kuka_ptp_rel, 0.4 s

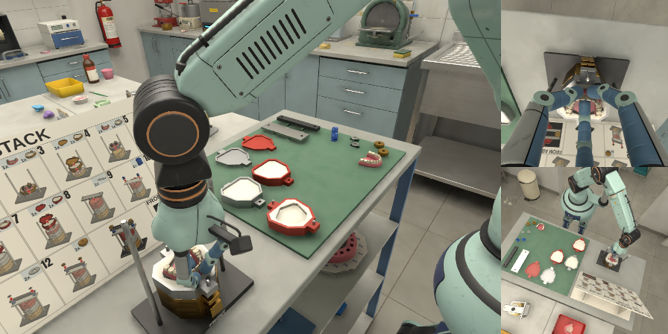R joints -53 29 91 -12 55 -6, 334 422 99, 6 -2 -100, 42 91 1, 10, tips 0 -11 146, 10 7 146, -14 8 146. Torso joints 280. Base. Camera 49 588 476, 59 -61 -53, -74 -67 -5

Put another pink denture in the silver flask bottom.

PTP_REL {A1 -0.18, A2 -1.16, A3 -0.92, A4 0.27, A5 2.07, A6 -0.32}
GRIP(43.7)
SET_thumb({thumb_x 0.0, thumb_y -24.8, thumb_z 0.8})
SET_index({index_x 19.7, index_y 10.7, index_z 1.0})
SET_middle({middle_x -21.3, middle_y 12.7, middle_z 1.5})
